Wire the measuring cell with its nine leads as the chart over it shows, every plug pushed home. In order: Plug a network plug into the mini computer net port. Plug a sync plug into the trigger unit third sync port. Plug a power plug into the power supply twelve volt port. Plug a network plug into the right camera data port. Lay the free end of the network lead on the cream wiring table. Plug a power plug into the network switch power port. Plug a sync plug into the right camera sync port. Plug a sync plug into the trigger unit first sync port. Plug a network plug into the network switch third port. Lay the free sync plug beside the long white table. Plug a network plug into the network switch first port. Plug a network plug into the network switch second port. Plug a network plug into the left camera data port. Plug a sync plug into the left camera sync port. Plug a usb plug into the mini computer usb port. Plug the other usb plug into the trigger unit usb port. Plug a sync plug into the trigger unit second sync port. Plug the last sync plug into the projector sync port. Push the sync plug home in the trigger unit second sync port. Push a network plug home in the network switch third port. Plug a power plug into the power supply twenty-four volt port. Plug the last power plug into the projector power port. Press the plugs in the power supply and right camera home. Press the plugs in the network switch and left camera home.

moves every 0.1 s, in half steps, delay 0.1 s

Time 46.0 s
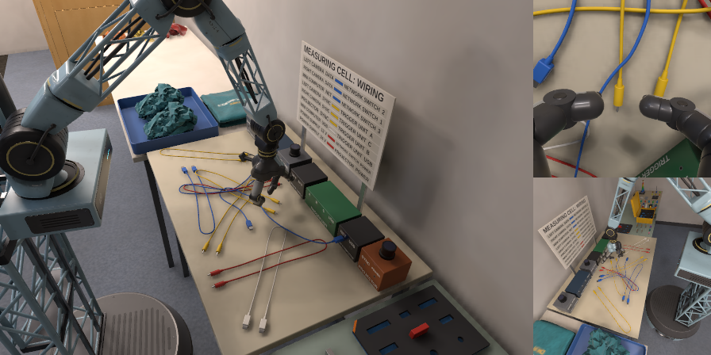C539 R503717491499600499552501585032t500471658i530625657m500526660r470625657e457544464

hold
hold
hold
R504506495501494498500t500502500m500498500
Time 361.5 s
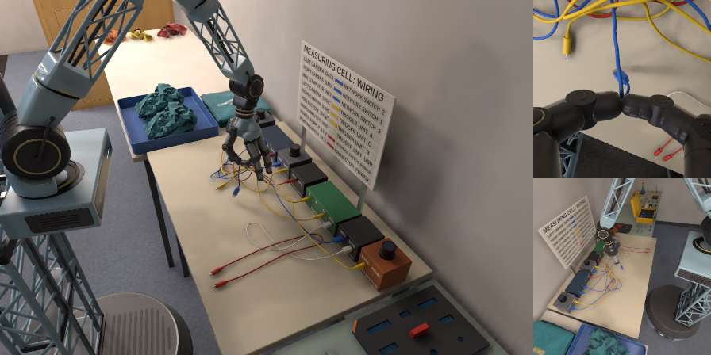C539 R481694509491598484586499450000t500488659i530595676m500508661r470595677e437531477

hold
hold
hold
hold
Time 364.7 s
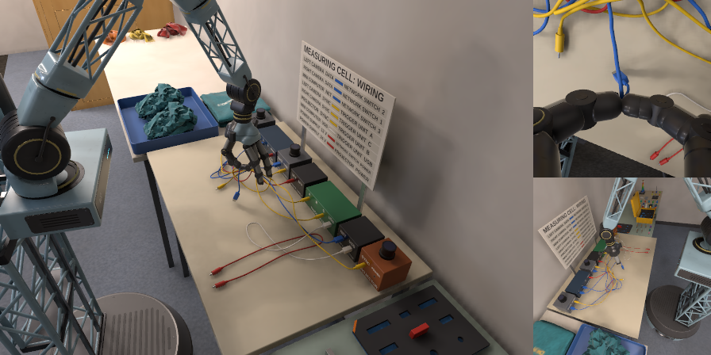C539 R480697506495599485588497452000t500488659i530595676m500508661r470595677e437531477

R506534475502494492500
R509536478504494493500
R512536481505494491500
R515536480503494490500
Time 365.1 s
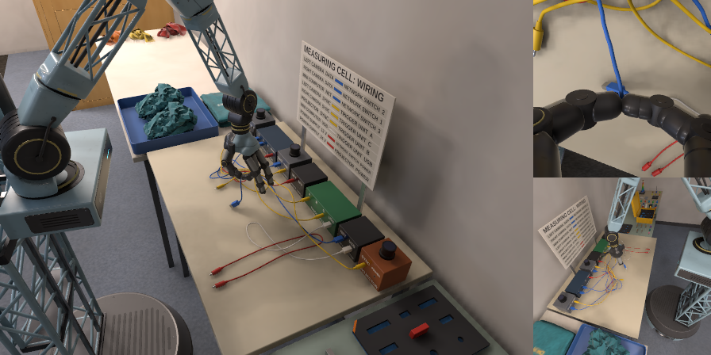C539 R482704501500599487589494456000t500488659i530595676m500508661r470595677e439533478

R516534482503494490500
R516534484502494492500
R516536482502494492500
R518538483502494492500
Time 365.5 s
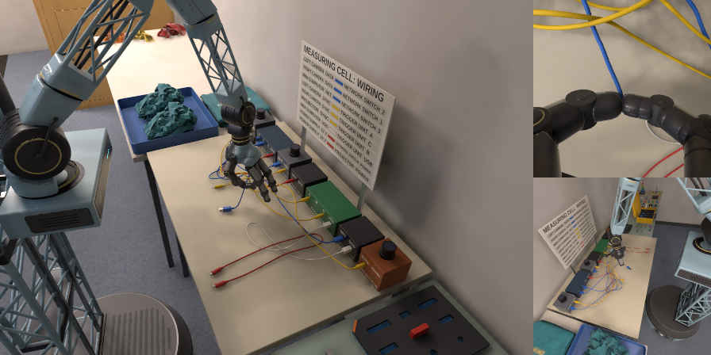C539 R485712498506599489591490459000t500488659i530595676m500508661r470595677e442537481

R517536485503494490500
R517534485503494490500
R514526488504494493500
R512522489504494495500
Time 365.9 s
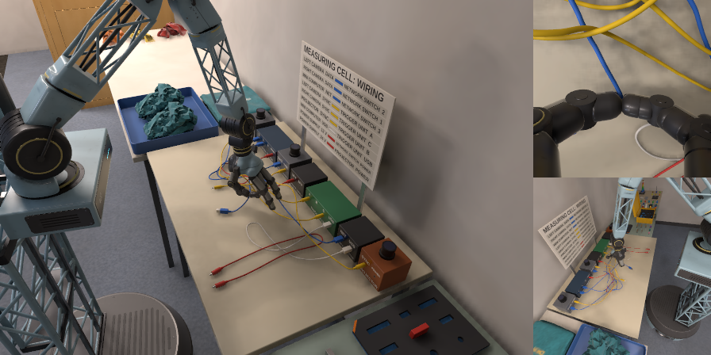C539 R489719495512599492592486463000t500488659i530595676m500508661r470595677e444542486

R509514490502496494500
R506510494
Rt500504496i500508496m500492494r500508496
R501502496501500498500t500496498i500520489m500503498r500520488
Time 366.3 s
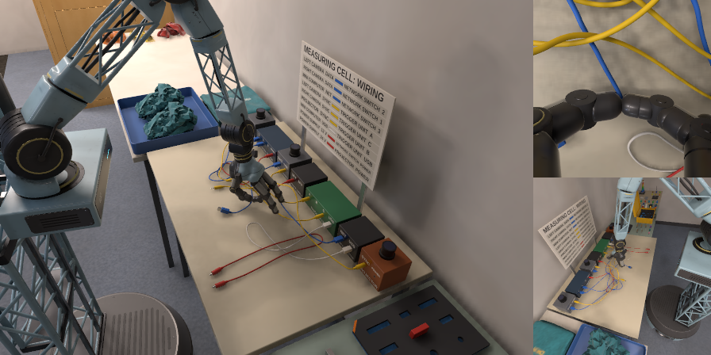C539 R491723494516599494592483466000t500488659i530595676m500508661r470595677e445545488

Rt500491499i500522487m500510499r500521487
Rt500491500i500520487m500512500r500516490
Rt500491500i500514489r500514490
Rt500494500m500504501r500510492
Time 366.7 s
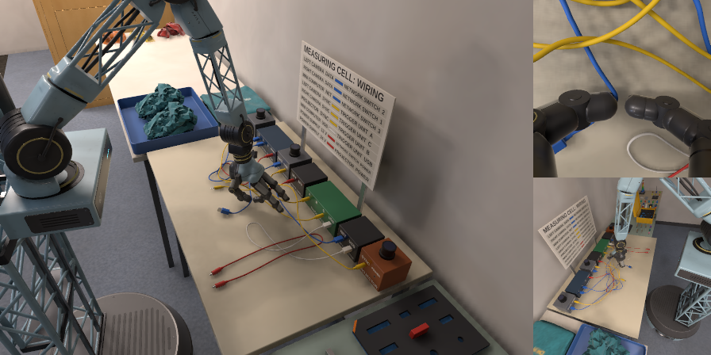C539 R491723493516598494592482466010t500482658i530616664m500515660r470615665e445545489

Rt500496499m500501500
Rt500497500i500504496
R500494500t500494500m500504500
R500486500t500497500m500502500
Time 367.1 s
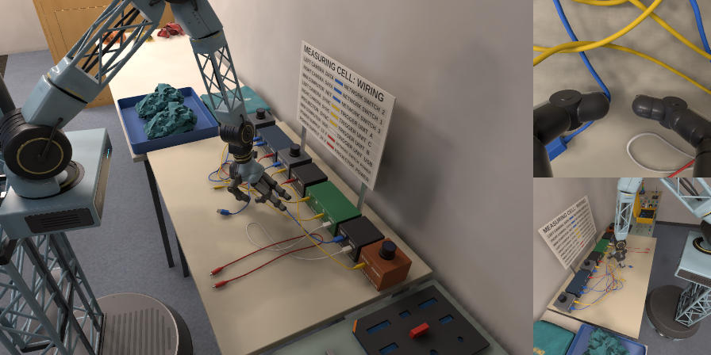C539 R491723493516598494592482466020t500476657i530621660m500519660r470624657e445545489

R500474500t500494500m500505500
R501466498t500495500m500505500
R500456500t500498501
R500454500t500500501
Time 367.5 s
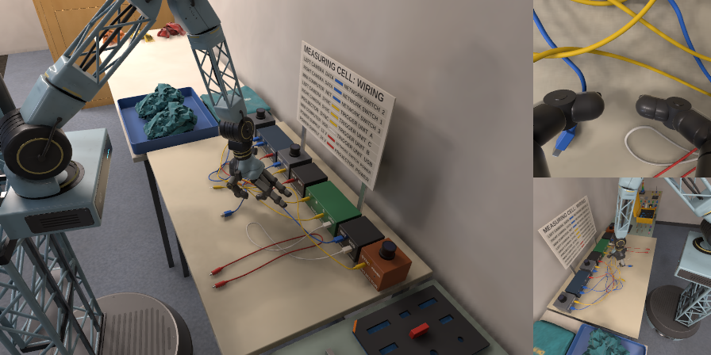C539 R491719493517598494592482466030t500471657i530622660m500524660r470625657e443541486

R502456501e489468463
R501466498t500502500e494476467
R503480499t500501500e496486480
Re498496493
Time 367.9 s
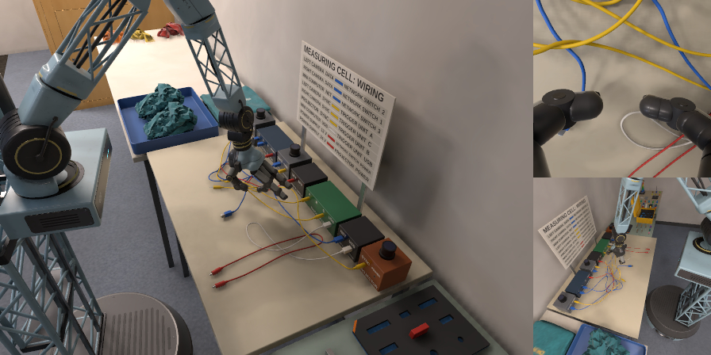C539 R491710493517598494592482466033t500470658i530622660m500526660r470625657e440535480

hold
hold
hold
hold
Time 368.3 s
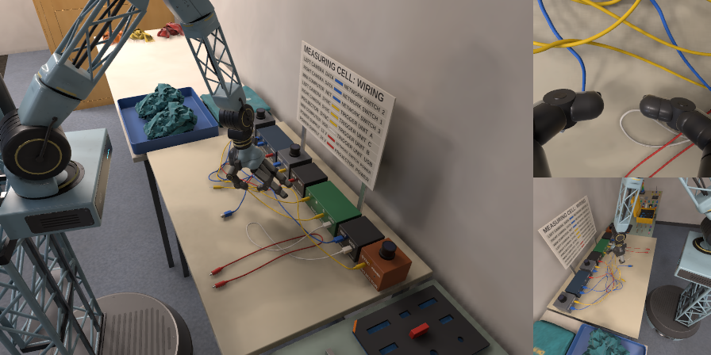C539 R491709493516598494592482466032t500471658i530622660m500526660r470625657e440534479

R500496508501506503500t500497500m500504500
R498490520501514504500t500493500m500507500
R498480539502532507500t500490504m500510504
R499472556506552508500t500488509m500511509
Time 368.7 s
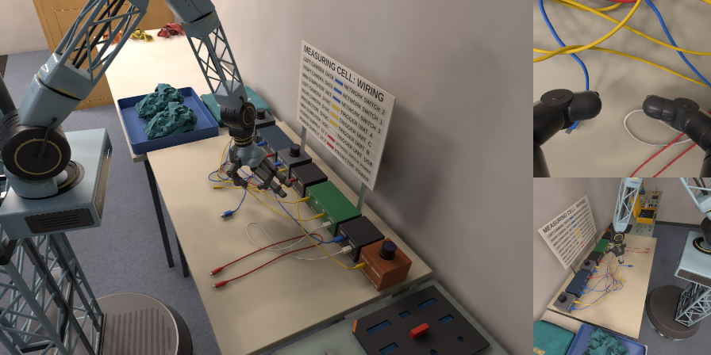C539 R491708496514599493590484459040t500468658i530622660m500531660r470625657e440534479

R500466565507568511500t500489513m500510513
R497466568509572511500m500508510
R497466570511570512500
R498468566512564510500
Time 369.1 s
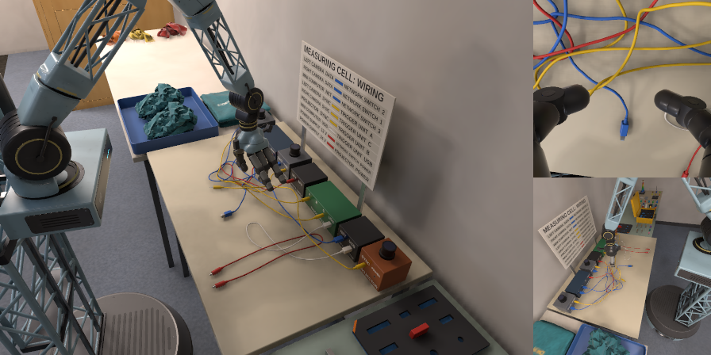C539 R490701509504600494562493422065t500455670i530622660m500543673r470625657e438533480

R499472556509548505500t500497502
R500476546508532502500t500499500
R498484533504516501500t500501499
R500490521
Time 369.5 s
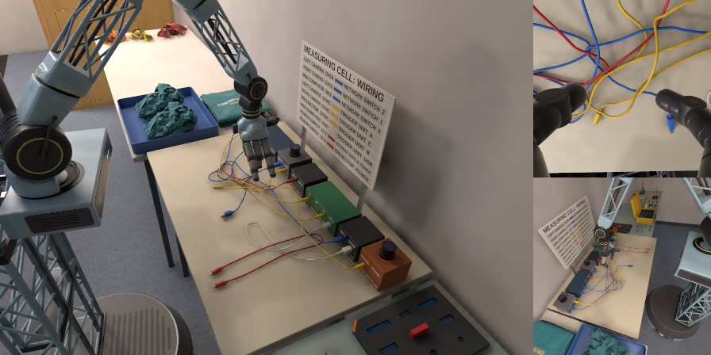C539 R490696521500600500534500406068t500452673i530622660m500544674r470625657e435532482

Rt500501499
hold
hold
R500498500
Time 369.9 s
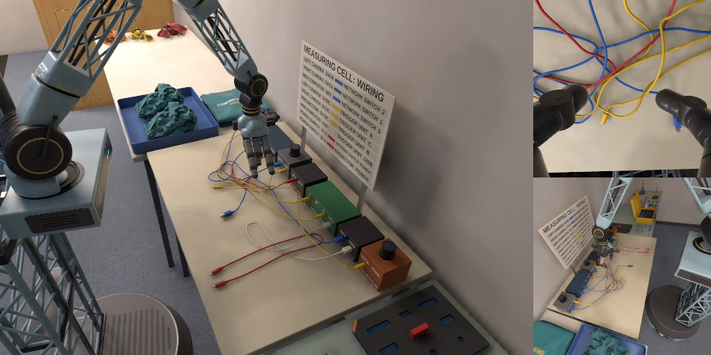C539 R490695522499600500534500406067t500454672i530622660m500544674r470625657e434532483

hold
hold
hold
R500498500
hold
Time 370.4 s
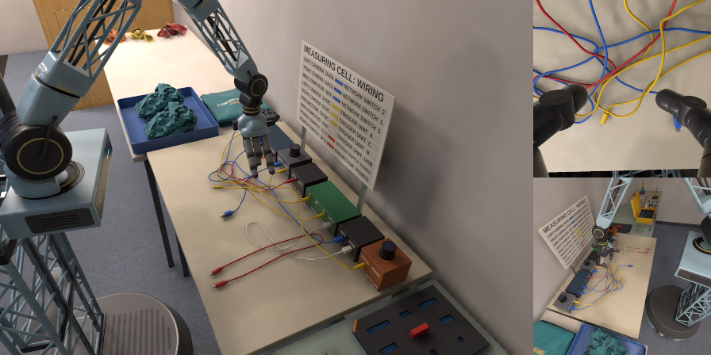C539 R490695523499600500534500406067t500454672i530622660m500544674r470625657e434532483

hold
hold
R488510498500504500500t500504495i500503497m500496495
R470522497500508500500t500507489m500493489
R444540493500518500500t500510487m500490487
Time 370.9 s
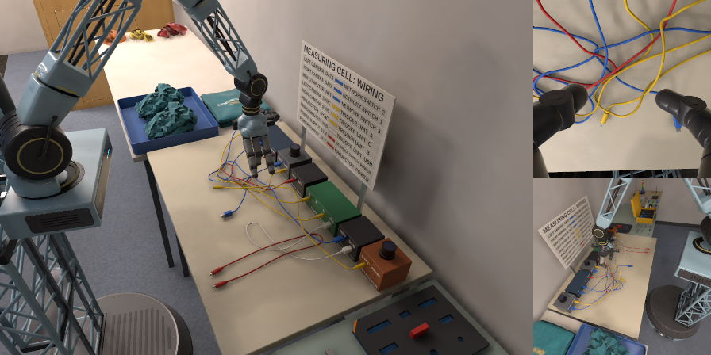C539 R489695523500600500533500406065t500455671i530622660m500543673r470625657e434532483

R423554491500528500500t500510490m500490491
R409566488500534500500t500507494m500490495
R409568490500536500500m500497498
R423562492500528500500t500503499m500497499
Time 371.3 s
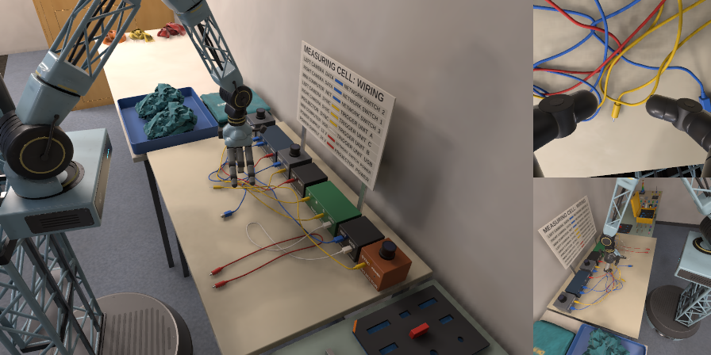C539 R475705521499600500516500401041t500466658i530621660m500531661r470625657e431534490

R445552493501520498500t500503501m500498500
R468542494500510500500t500493506m500496499r500499501
R484528497500504500500t500501500i500501499m500492498r500495504
R496514501t500501500i500504496m500499500r500499500
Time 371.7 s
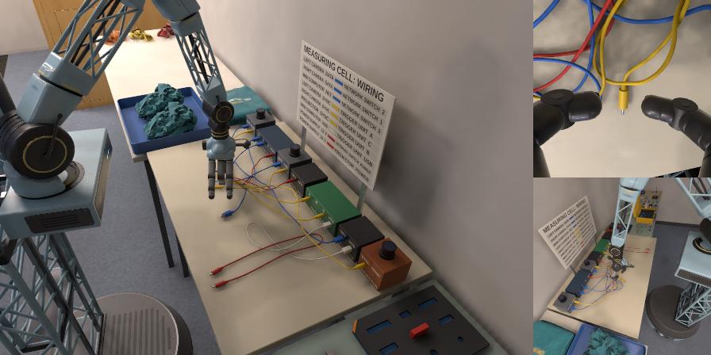C539 R463717520500600500500500400035t500469658i530621661m500527660r470625657e431539497

Rt500507497i500503498m500497499r500498501
Rt500503499i500505496m500503501r500503497
Rt500502500i500505496
Rr500502499
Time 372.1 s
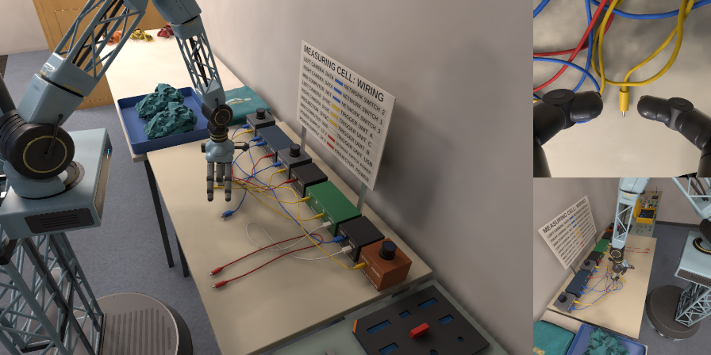C539 R462719520500600500500500400030t500471657i530622659m500524659r470622658e432540498

Ri500501499r500501499
R501500498
R501502498
hold
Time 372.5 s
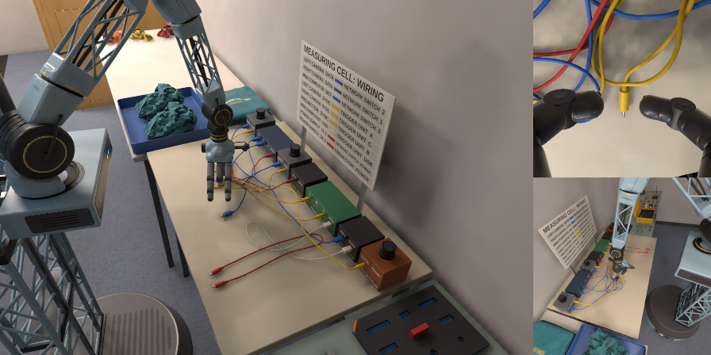C539 R462719520500600500500500400032t500471658i530625657m500526660r470624657e432540498

Rr500501500
hold
hold
R501508498496506501500t500504500m500497501
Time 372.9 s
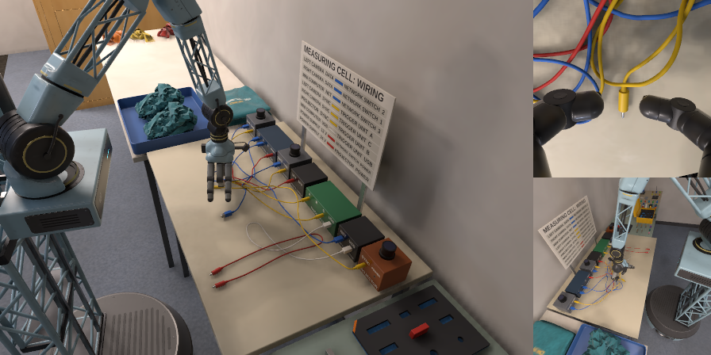C539 R462719519500600500500500400032t500471658i530625657m500526660r470626656e432540498

R501518498494510500500t500505500m500496501
R498528499489516501500t500505500m500495500
R497532497487520502500t500504500m500495500
R497532497487518500500t500503500m500495500
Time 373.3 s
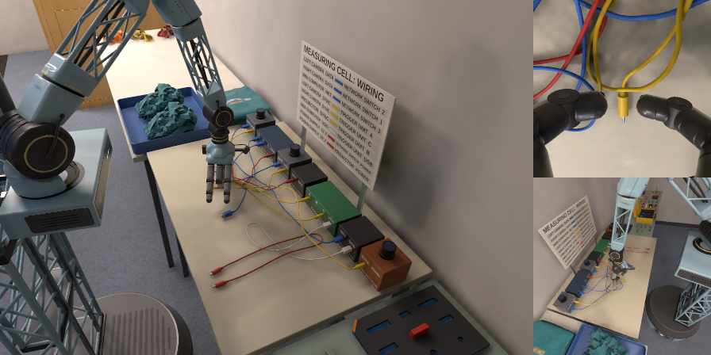C539 R462722519499600496494496400025t500475658i530625657m500523660r470625657e430543503

R499528497492512500500t500503500m500496500e496530534
R499520497496506501500t500503500m500497500e503520518
R500512500t500499499e506512508
R500508500t500501499i500498502m500496498r500498501e503506505
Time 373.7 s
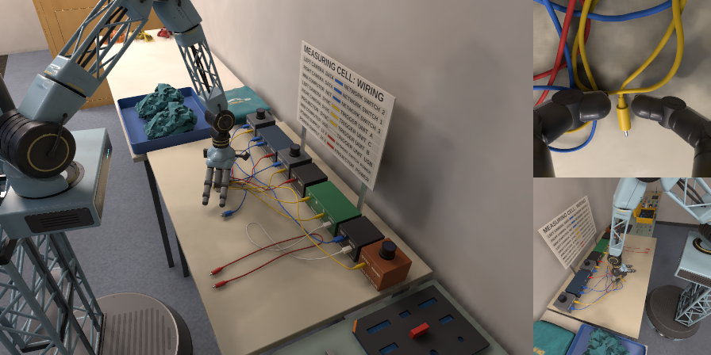C539 R462728519498599490484490402017t500478658i530625657m500518660r470625657e429549510

Rt500500501i500499500m500499500r500499500e501504503
Rt500499501
Rt500501501i500498501m500496499r500498502
Rt500500501i500503497m500499500r500502499
